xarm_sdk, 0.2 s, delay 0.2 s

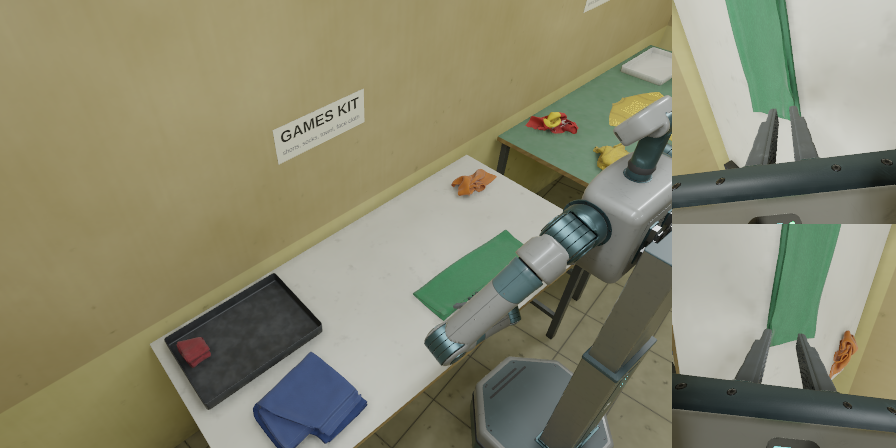R 343 -213 72, 73 1 -68, 68 -1 73, 38. L 347 249 71, 72 0 -69, -69 0 -72, 18. Base. Camera -313 1221 1625, 59 -40 -70, -61 -79 -6
right.set_servo_cartesian([343.4, -213.4, 71.8, 133.2, -0.5, 90.0])
right.set_gripper_position(250)
left.set_servo_cartesian([346.9, 248.6, 71.0, -133.7, -0.1, -90.0])
left.set_gripper_position(117)
base.move(0.0, 0.0, 0.0)

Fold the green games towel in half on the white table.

right.set_servo_cartesian([351.9, -244.6, 91.4, 137.7, -4.5, 84.8])
left.set_servo_cartesian([362.2, 256.3, 68.5, -141.9, -0.1, -90.0])
left.set_gripper_position(56)
